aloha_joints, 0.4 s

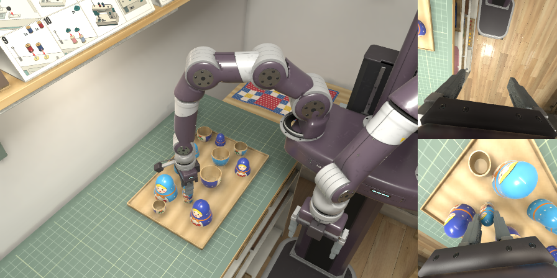R joints 57 52 27 94 -2 7 158, 252 -484 86, -1 0 -100, -54 -84 0, 29. L joints -37 25 12 112 0 32 37, 350 -29 298, 0 0 -100, 0 100 0, 94. Torso joints 881. Base. Camera 862 0 1071, -60 -39 -69, -55 84 0
[-0.643, 0.428, 0.214, 1.948, 0.000, 0.551, 0.643, 1.00, 0.993, 0.915, 0.472, 1.648, -0.040, 0.113, 2.755, 0.31, 0.881, 0.000, 0.000, 0.000]

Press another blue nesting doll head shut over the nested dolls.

[-0.642, 0.428, 0.214, 1.948, 0.001, 0.552, 0.641, 1.00, 0.992, 0.964, 0.480, 1.611, -0.038, 0.085, 2.756, 0.00, 0.881, 0.000, 0.000, 0.000]
